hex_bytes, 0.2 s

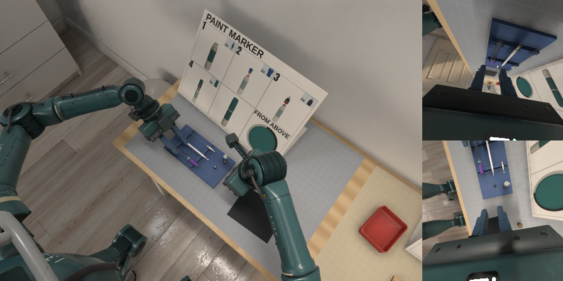R 57 769 238, -26 94 22, 65 0 76, 22. L -98 827 348, 54 71 -46, 64 0 77, 30. Base. Camera 898, 0 91 40, 100 0 0

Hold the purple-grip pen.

800800800800800800CDB8247FF8377FF80D7FFB93800800800
